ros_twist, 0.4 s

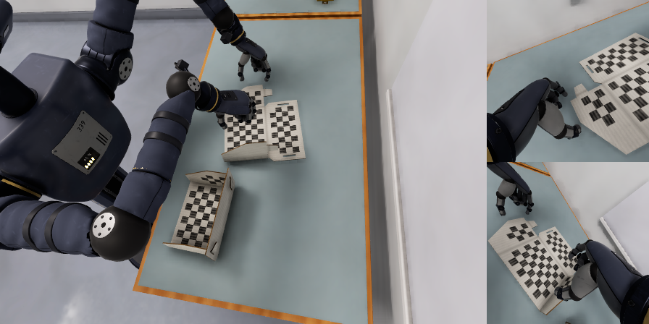R 427 229 136, -1 -1 -100, 71 70 -1, 47, tips 15 4 123, 15 89 124, 6 43 74, -10 41 66, -21 39 60. L 376 477 33, -2 -33 -94, -94 -31 12, 47, tips 15 -4 123, 15 -89 124, 6 -44 75, -10 -40 66, -21 -39 59. Camera 685 -177 764, -28 39 -88, 93 34 -14

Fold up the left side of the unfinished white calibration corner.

right_twist: {linear: {x: -0.002, y: 0.004, z: -0.001}, angular: {x: 0.00, y: 0.00, z: 0.00}}
right_gripper: {position: 0.047}
right_thumb: {thumb_x: 0.000, thumb_y: 0.000, thumb_z: 0.000}
right_index: {index_x: 0.000, index_y: 0.000, index_z: 0.000}
right_middle: {middle_x: 0.000, middle_y: 0.000, middle_z: 0.000}
right_ring: {ring_x: 0.000, ring_y: 0.000, ring_z: 0.000}
right_little: {little_x: 0.000, little_y: 0.000, little_z: 0.000}
left_twist: {linear: {x: -0.004, y: 0.008, z: 0.000}, angular: {x: -0.04, y: -0.01, z: -0.04}}
left_gripper: {position: 0.047}
left_thumb: {thumb_x: 0.000, thumb_y: 0.000, thumb_z: 0.000}
left_index: {index_x: 0.000, index_y: 0.000, index_z: 0.000}
left_middle: {middle_x: 0.000, middle_y: 0.000, middle_z: 0.000}
left_ring: {ring_x: 0.000, ring_y: 0.000, ring_z: 0.000}
left_little: {little_x: 0.000, little_y: 0.000, little_z: 0.000}
